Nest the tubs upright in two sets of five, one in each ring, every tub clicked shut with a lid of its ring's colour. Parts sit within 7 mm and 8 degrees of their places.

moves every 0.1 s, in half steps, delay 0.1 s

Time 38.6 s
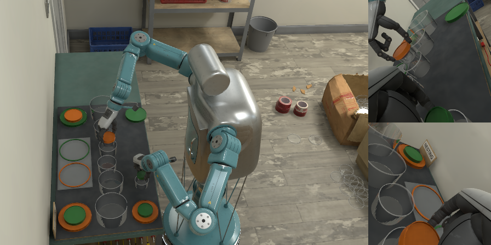C544 R451853581501600498438499422040t514508624i515581625m506545563e477789672 L492859537499600502566502425024t515482624i516432625m506455563e551836467

hold
R497500499 L500514500
L500528500
L500534500
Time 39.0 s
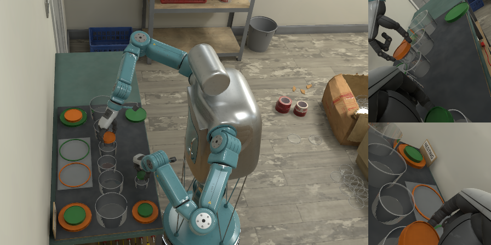C544 R450853581501600498438499421039t514508624i515581625m506545563e477789672 L492861537499600501566502425024t515482624i516432625m506455563e552837467

L500530500
L500518500
Rt503528496
L500502500
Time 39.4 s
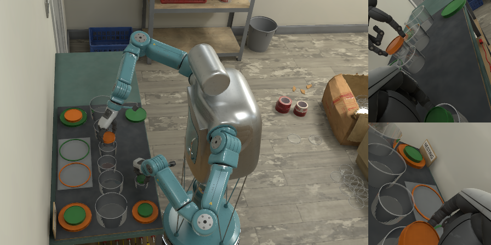C544 R450853581501600498438499421039t514508624i515581625m506545563e477789672 L492866537499600502566502425024t515482624i516432625m506455563e554839467

hold
hold
L500500500t501486498i501513497
L500498500t500499500i500501500
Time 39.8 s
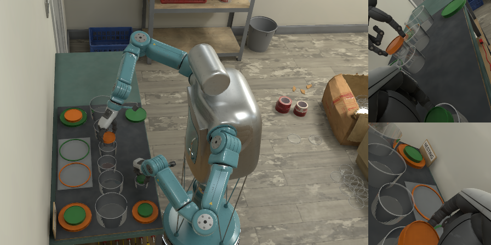C544 R450853581501600498438499421040t515508624i515581625m506545563e477789672 L492866537499600502566502425024t515483624i515432625m506455563e554839467

L500496500t500501500i500499500
L500494500t500501500i500499500
L501486495t500502500i500499500
L503474485t500502500i500498500
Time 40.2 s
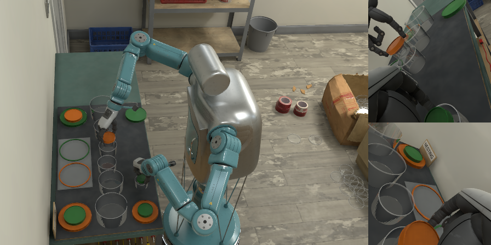C544 R450853581501600498438499421040t515508624i515581625m506545563e477789672 L492865537499600501566502425028t515485625i515429625m506455563e554838467

L508468458t500507500i500489500m500501504
L515470429t500511500i500484500m500502507
L520486407t500514500i500482500m500502507
L522504397t500512500i500485500m500500506
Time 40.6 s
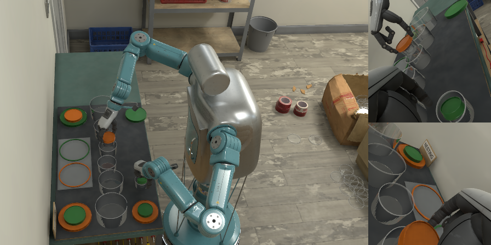C544 R450853581501600498438499421040t515508624i515581625m506545563e477789672 L494859524499600501566502425045t515496625i515413626m506457569e564827460

L519530397t500507500m500499505
L517548405
Rt503528496 L515548429
L509536456
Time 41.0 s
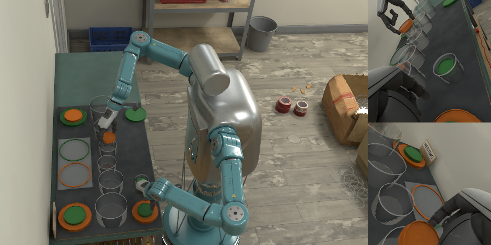C544 R451853581501600498438499421040t515508624i515581625m506545563e477789672 L498866506499600502566502425057t515503625i515405626m506457574e576814457

L504520479
hold
hold
hold
hold
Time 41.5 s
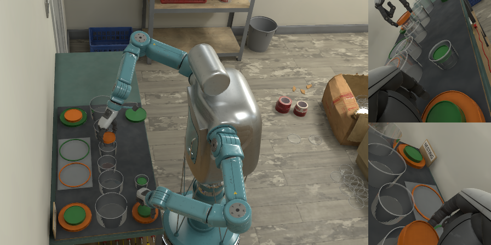C544 R450853581501600498438499421040t516508625i515581625m506545563e477789672 L498870502499600501566502425057t515503625i515405626m506456574e578809456

hold
L499500503
hold
L501500502
hold
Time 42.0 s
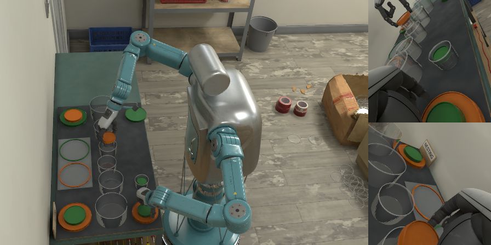C544 R450853581501600498438499421040t516508625i515581625m506545563e477789672 L498870503499600502566502425057t515503625i515405626m506456574e578809456

hold
hold
R499500503 L499502503
R498500508 L498500508 B500503500
R496498514 L496500514 B500507500
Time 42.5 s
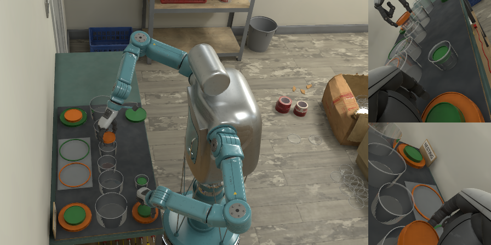C544 R450853582501600498438499421040t516508625i515581625m506545563e477789672 L498870503499600501566502425057t515503625i515405626m506456574e578810456

R497498518 L497500518 B500510500
R496500521 L496502521 B500512500
R494500526 L494500526 B500513500
R494500526 L494500526 B500513500
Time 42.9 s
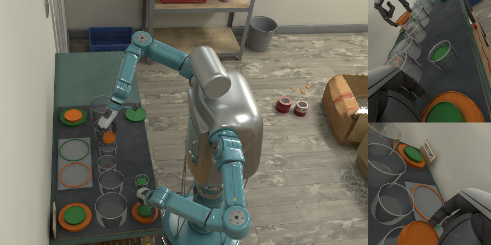C544 R450853581501600498438499421040t516508625i515581625m506545563e480789671 L498870503499600501566502425057t515503625i515405626m506456574e577815452

R495500524 L495500524 B500512500
R496500521 L498500520 B500509501
R496500514 L497498515 B500506501
R498500508 L498498508
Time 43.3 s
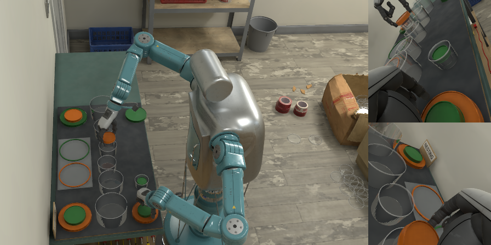C544 R450853581500600498438499421040t516508625i515581625m506545563e482788670 L499870502499600501566502425057t515503625i515405626m506456574e576820448

hold
hold
hold
hold
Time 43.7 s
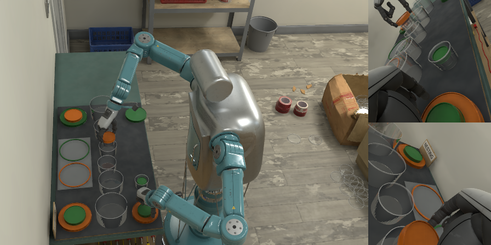C544 R450853582501600498438499421040t516508625i515581625m506545563e482788671 L498870503499600501566502425057t515503625i515405626m506456574e576820448

R500510496501500502500 L499516498
R499520494e495498487 L499530498t500495500i500506500
R499536494501500502500e493494481 L500526500t500489500i500511500
R499544498e494494482 Lt500490500i500511500
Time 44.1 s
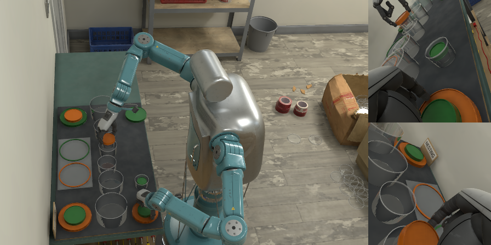C544 R450857581500600499438499421040t516508625i515581625m506545563e481788668 L498873503499600501566502425053t515501624i515411626m506456574e576822449

R500540500t500528496e495502487 L500508500t500488500i500511500
R498530501e496502489 L498506501t500487500i500504500
R497516499e498498492 Lt500487500i500504500
Re499502498 Lt500487501
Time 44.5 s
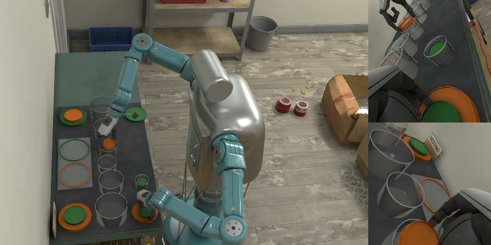C544 R450863580499600499438499421040t515508624i515581625m506545563e480788666 L498873502499600500566501425043t515496624i515419626m506456574e576822449

L499498503t501491501i501510499m500500499
L499486505t502482500i502521497m500500497
L496464516t502474498i503529494
L494448534t501474497i503527494m500500497
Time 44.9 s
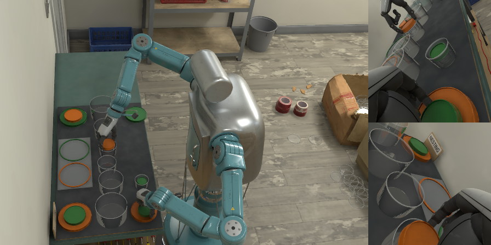C544 R450863580499600499438499421040t515508624i515581625m506545563e480788666 L498870504499600501566502425040t515494625i515421626m506456571e575822449

L489454557t501472497i503527494m500500497
L484468576m500500497
L482484589m500500497
L481494592
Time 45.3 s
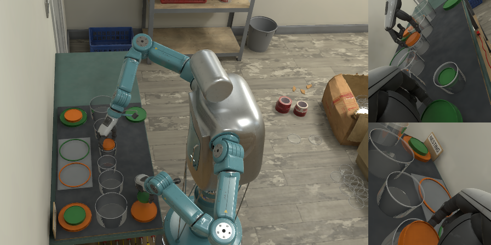C544 R450863580499600499438499421040t515508624i515581625m506545563e480788666 L495863519499600501566502425040t515494625i516421626m506456568e563832453

L482498589m500500497
L486500580
L490500559m500500497
L493500536
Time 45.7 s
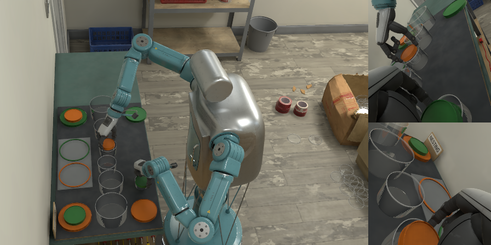C544 R450863580499600499438499421040t515508624i515581625m506545563e480788666 L493862535499600501566502425040t514494625i516421626m506456565e548842462

L497500518
Rt502528496 L499500505t503472497m500499499
hold
hold
